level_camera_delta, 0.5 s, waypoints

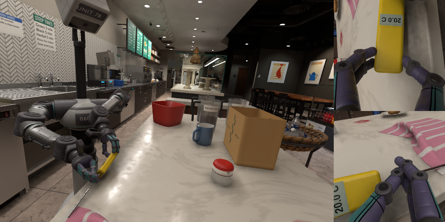R -165 275 366, 84 14 -53, -53 -1 -85, 0, tips 0 16 94, 8 12 102, -8 9 102. L -161 266 464, 53 56 -64, -56 80 23, 26, tips 0 18 95, 8 -19 96, -8 -19 96. Camera 1176, 2 22 97, 100 -8 0

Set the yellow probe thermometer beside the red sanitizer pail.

R504502507502500501500t500506496i500498500m500488495 L503499505500500500485t500473486i500528487m500524489
